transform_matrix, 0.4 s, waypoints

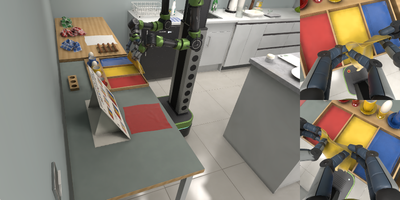R 439 2 958, 51 37 -78, 60 -80 2, 0, tips 0 -7 146, 12 3 147, -12 5 148. L 430 90 942, 49 -22 -84, -37 -93 3, 0, tips 0 4 141, 12 -6 144, -12 -8 145. Base. Camera 925 1543 1685, -34 -73 -60, -93 36 8
right matrix: 0.614 0.604 0.508 0.439 0.478 -0.797 0.369 0.002 0.628 0.017 -0.778 0.958; gripper: 0.000; thumb: 0.000 -0.007 0.146; index: 0.012 0.003 0.147; middle: -0.012 0.005 0.148
left matrix: 0.791 -0.367 0.490 0.430 -0.293 -0.930 -0.224 0.090 0.538 0.034 -0.843 0.942; gripper: 0.000; thumb: 0.000 0.004 0.141; index: 0.012 -0.006 0.144; middle: -0.012 -0.008 0.145
base: 0.000 0.000 0.000

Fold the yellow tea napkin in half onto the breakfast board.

right matrix: 0.641 0.594 0.486 0.481 0.497 -0.804 0.327 0.001 0.585 0.032 -0.810 0.932; gripper: 0.001; thumb: 0.000 0.021 0.129; index: 0.012 -0.017 0.136; middle: -0.012 -0.019 0.135
left matrix: 0.841 -0.325 0.433 0.466 -0.263 -0.944 -0.199 0.090 0.473 0.054 -0.879 0.917; thumb: 0.000 -0.010 0.133; index: 0.012 0.006 0.138; middle: -0.012 0.007 0.138
